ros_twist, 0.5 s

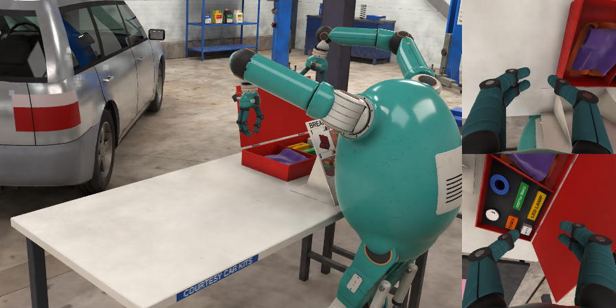R 558 -281 294, 19 5 -98, 85 49 19, 64, tips 0 -41 146, 12 41 147, -12 40 147. L 504 113 192, -8 -6 -99, 2 -100 6, 28, tips 0 23 146, 12 -22 147, -12 -22 147. Base. Camera -838 1510 717, 69 -66 -30, -68 -73 4

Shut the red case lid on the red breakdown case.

right_twist: {linear: {x: 0.121, y: -0.164, z: 0.096}, angular: {x: 0.23, y: -0.47, z: -0.84}}
right_gripper: {position: 0.064}
right_thumb: {thumb_x: 0.000, thumb_y: 0.000, thumb_z: 0.000}
right_index: {index_x: 0.000, index_y: 0.000, index_z: 0.000}
right_middle: {middle_x: 0.000, middle_y: 0.000, middle_z: 0.000}
left_twist: {linear: {x: -0.018, y: 0.070, z: 0.021}, angular: {x: 0.13, y: 0.03, z: 0.00}}
left_gripper: {position: 0.028}
left_thumb: {thumb_x: 0.000, thumb_y: 0.000, thumb_z: 0.000}
left_index: {index_x: 0.000, index_y: 0.000, index_z: 0.000}
left_middle: {middle_x: 0.000, middle_y: 0.000, middle_z: 0.000}
cmd_vel: {linear: {x: 0.000, y: 0.000}, angular: {z: 0.000}}
